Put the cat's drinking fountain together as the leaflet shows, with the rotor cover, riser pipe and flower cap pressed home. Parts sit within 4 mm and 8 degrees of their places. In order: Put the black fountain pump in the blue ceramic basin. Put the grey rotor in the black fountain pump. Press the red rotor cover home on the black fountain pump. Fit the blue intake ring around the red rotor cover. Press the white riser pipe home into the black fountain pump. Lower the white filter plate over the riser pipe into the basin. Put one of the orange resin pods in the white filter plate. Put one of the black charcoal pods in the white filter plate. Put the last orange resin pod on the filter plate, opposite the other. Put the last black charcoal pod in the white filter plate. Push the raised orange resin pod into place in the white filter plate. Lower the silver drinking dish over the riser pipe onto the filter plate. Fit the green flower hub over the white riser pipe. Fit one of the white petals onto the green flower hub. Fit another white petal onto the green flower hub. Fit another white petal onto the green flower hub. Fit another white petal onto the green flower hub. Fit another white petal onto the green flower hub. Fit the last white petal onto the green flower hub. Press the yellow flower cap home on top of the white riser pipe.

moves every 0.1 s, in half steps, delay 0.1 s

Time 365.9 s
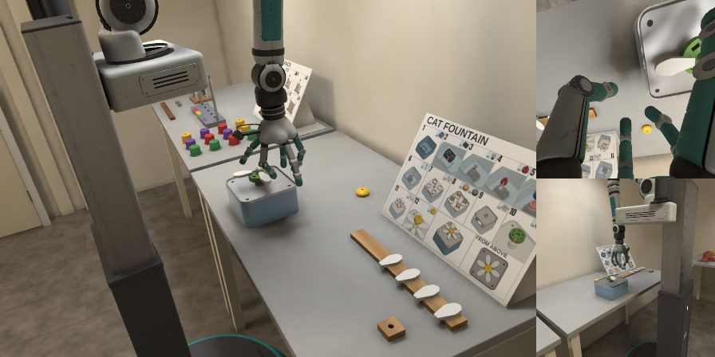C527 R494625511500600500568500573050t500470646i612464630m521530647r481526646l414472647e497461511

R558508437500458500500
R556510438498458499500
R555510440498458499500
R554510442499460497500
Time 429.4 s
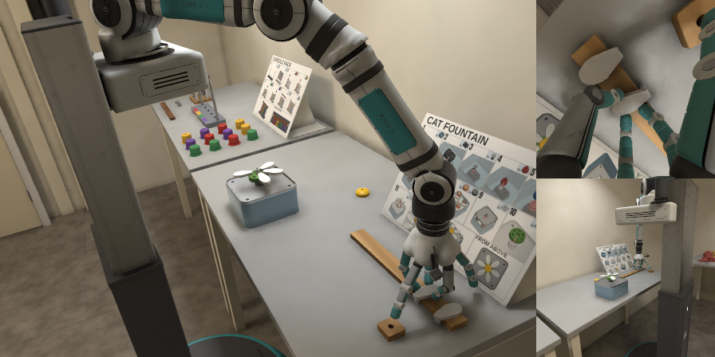C527 R563662427500600500463500593032t500482647i612464630m516523649r485522649l414472647e506518453

R496476501t500504497
R493474502t500505497m500499500
R492472504t500506498
R493478502
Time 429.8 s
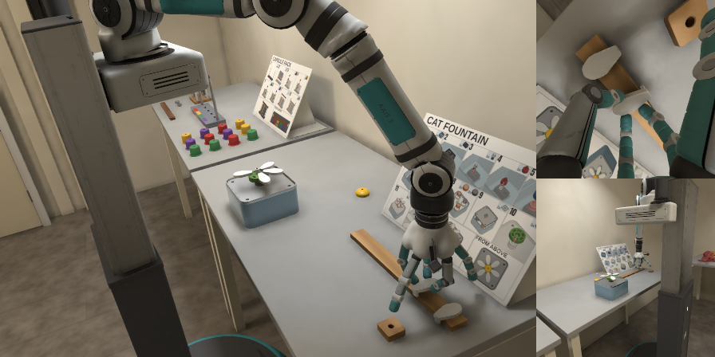C527 R562657427500600500463500593032t500483646i612464630m516523649r485523649l414472647e506514453

R495490503
R497496501
hold
hold
R488494511500504500500
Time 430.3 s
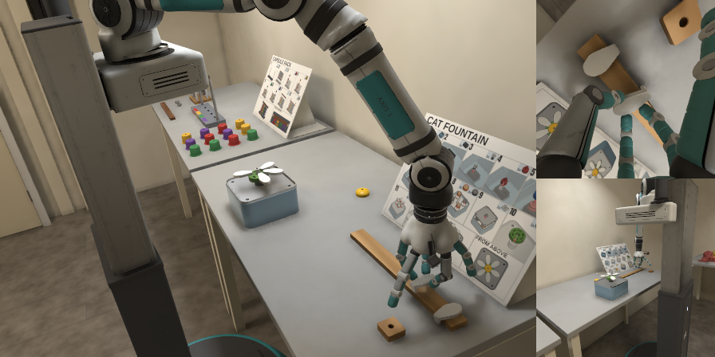C527 R561655428500600500463500593032t500484646i612464630m516524649r485523650l414472647e506511453

R474490527500512500500
R459482550500522500500
R445476566500530500500
R440474569500534500500
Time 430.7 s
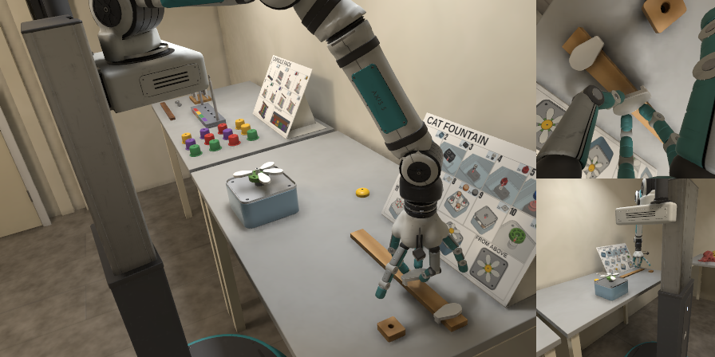C527 R555653435500600500474500597032t500484646i612464630m516524649r485523650l414472647e507501457

R446478562500536500500
R453482554500536500500
R454484550502536501500
R455482548502536501500
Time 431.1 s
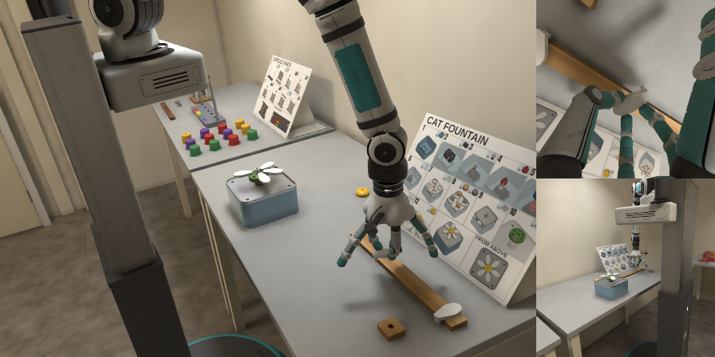C527 R544649448500600500501500600032t500484646i612464630m516524649r485523650l414472647e508491462

R455482548500538500500
R455482548500538500500
R455484548502536501500
R457484549500536500500
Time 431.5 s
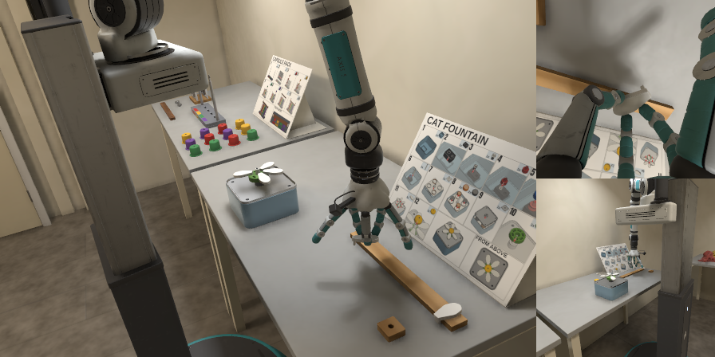C527 R535645459500600500530500595032t500484646i612464630m516524649r485523650l414472647e507484467

R457482549500536500500
R457482549502536501500
R457484547502538501500
R456484547499538502500
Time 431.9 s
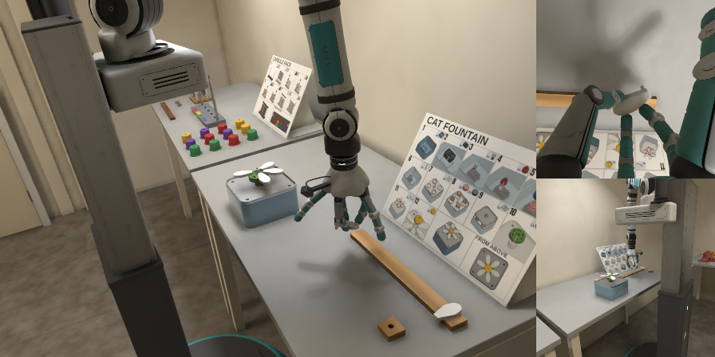C527 R526642470500600500555500584032t500484646i612464630m516524649r485523650l414472647e507478474

R456482545500536500500
R456482545500536500500
R457482543500536500500
R457482543500536500500
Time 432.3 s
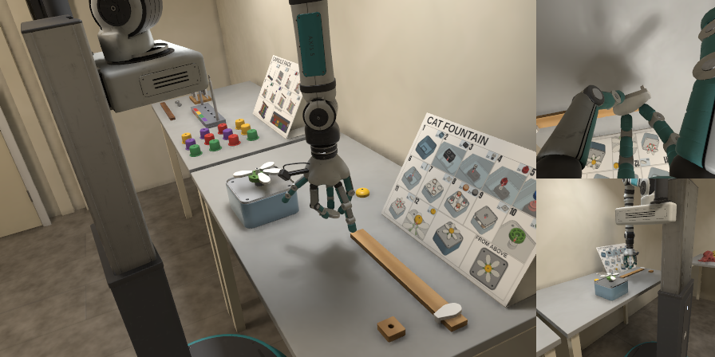C527 R517639478500600500574500567032t500484646i612464630m516524649r485523650l414472647e507475480

R457482543502536501500
R457482543502536501500
R457482543502538501500
R457482543502538501500
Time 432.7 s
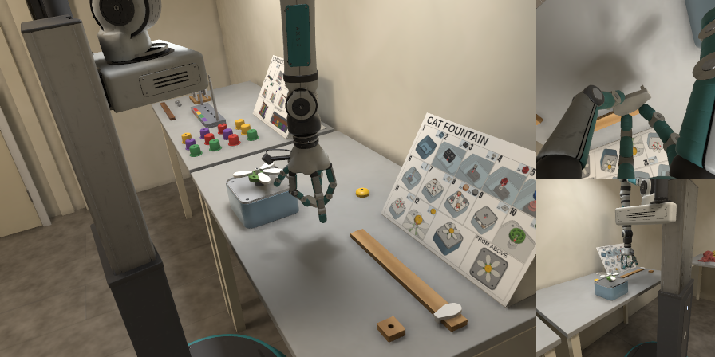C527 R507635489500600500591500541032t500484646i612464630m516524649r485523650l414472647e505470490

R455484542500536500500
R455482540500536500500
R457482541500536500500
R455484542502538501500
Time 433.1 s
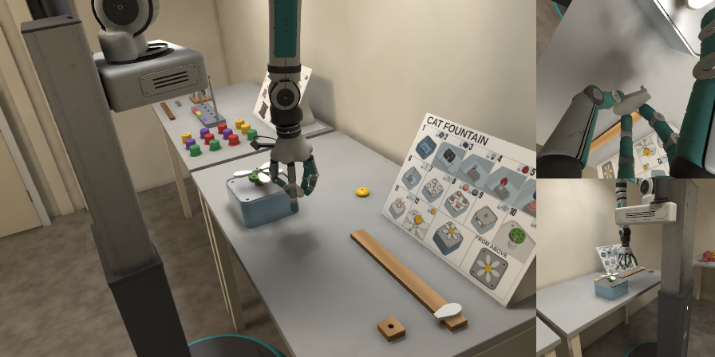C527 R499632498500600500598500518032t500484646i612464630m516524649r485523650l414472647e503467498

R452484543502538501500
R447488546504536501500
R442496551506536502500
R437498551505536504500
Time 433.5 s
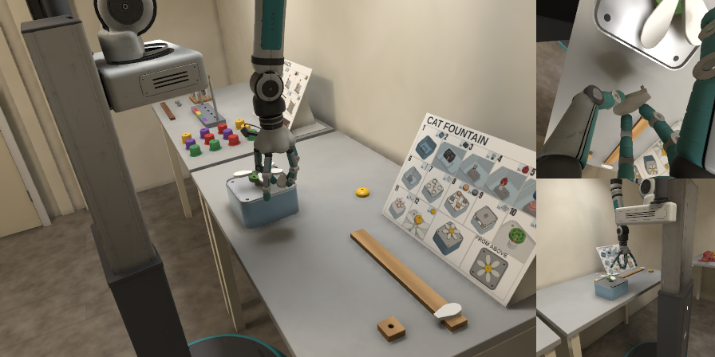C527 R487628509500600501599501486032t500484646i612464630m516524649r485523650l414472647e499465514

R437498551505536504500
R440500550507536504500
R442500549508534502500
R453500542506530502500
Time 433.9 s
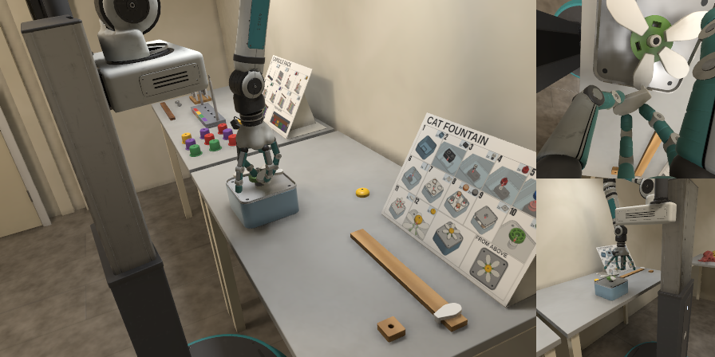C527 R475628520498600504593503463032t500484646i612464630m516524649r485523650l414472647e494466526

R467502531505524504500
R476504522503518503500
R484506516504512501500
R487506513504510501500
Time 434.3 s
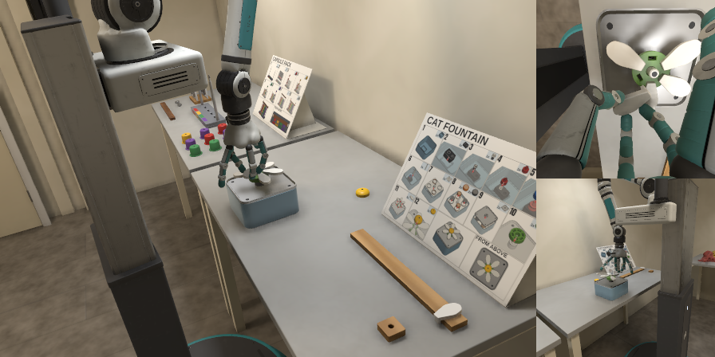C527 R467629528498600507584506446032t500484646i612464630m516524649r485523650l414472647e488468538

R491504510502508501500
R494504506502506501500
R497506503
R498506499
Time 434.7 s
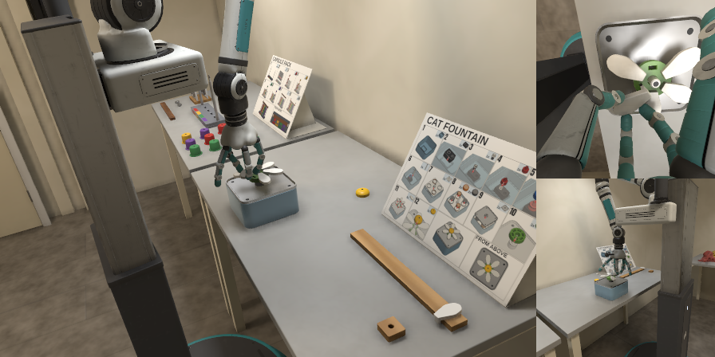C527 R465630531498600509581507442032t500484646i612464630m516524649r485523650l414472647e487470541

hold
hold
R501498498
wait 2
R502500494
